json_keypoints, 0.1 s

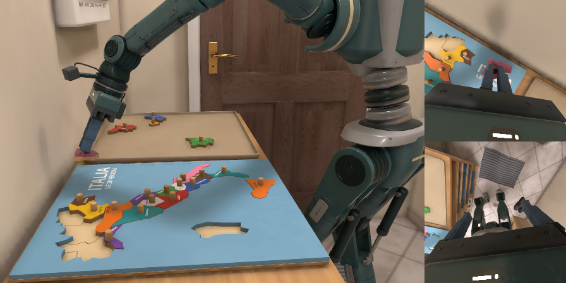R 331 -120 331, 0 0 -100, 0 -100 0, 110. L 186 774 105, 10 43 -90, 97 -23 0, 10. Base. Camera -607 1014 375, 77 -55 -32, -59 -81 0
{"right": {"points": [331.5, -120.2, 451.1, 331.5, -55.1, 331.2, 331.4, -185.1, 331.1]}, "left": {"points": [173.8, 722.0, 212.8, 200.4, 770.3, 105.1, 171.0, 777.3, 105.2]}, "base": [0.0, 0.0, 0.000]}

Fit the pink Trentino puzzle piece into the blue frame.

{"right": {"points": [331.4, -119.9, 451.3, 331.4, -54.9, 331.4, 331.4, -184.9, 331.3]}, "left": {"points": [134.8, 747.8, 208.8, 154.3, 798.2, 101.2, 134.6, 801.9, 101.2]}, "base": [-0.1, 0.0, 0.000]}
